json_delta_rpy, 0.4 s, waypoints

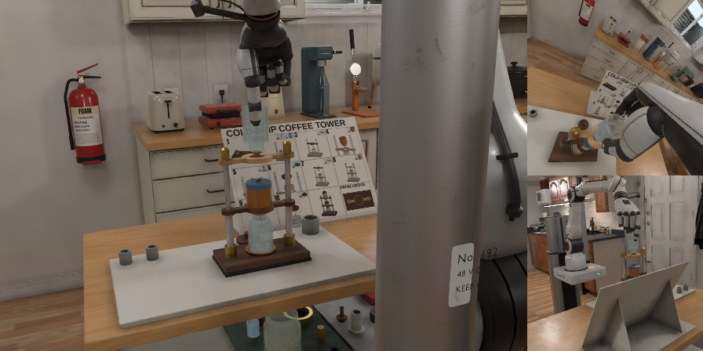R 700 -1 343, 0 0 -100, 94 -34 0, 31, tips 21 30 177, 22 101 178, 9 64 90, -15 60 80, -31 59 72. Camera -254 313 466, 92 -31 -25, -33 -94 -4

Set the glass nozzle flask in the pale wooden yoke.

{"arm": {"position": {"x": -0.6, "y": -1.5, "z": -5.4}, "rotation": {"roll": 0.0, "pitch": 0.1, "yaw": 0.0}, "grip": 0.12, "thumb": {"thumb_x": 1.0, "thumb_y": 17.8, "thumb_z": -3.2}, "index": {"index_x": 1.9, "index_y": -16.7, "index_z": -3.5}, "middle": {"middle_x": 0.0, "middle_y": 0.1, "middle_z": 0.0}, "ring": {"ring_x": -0.3, "ring_y": 0.4, "ring_z": -0.1}, "little": {"little_x": 0.7, "little_y": 0.0, "little_z": -0.2}}}
